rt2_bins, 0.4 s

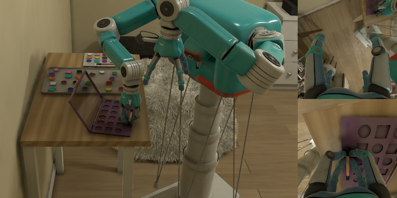R 384 -30 21, 3 4 -100, 14 -99 -4, 14, tips 0 -13 123, 15 0 122, 0 14 123, -13 0 122. L 432 243 359, 0 0 -100, 0 -100 0, 126, tips 0 73 123, 73 0 123, 0 -73 123, -73 0 123. Base. Camera 1069 1075 911, -49 -70 -52, -84 54 6

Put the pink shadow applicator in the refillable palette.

0 127 125 128 132 126 128 254 128 128 128 128 128 128 128 128 128 127 128 128 128 128 128 128 128 128 0 128 128 128 128 128 128 128 128 128 128 128 128 128 128 128
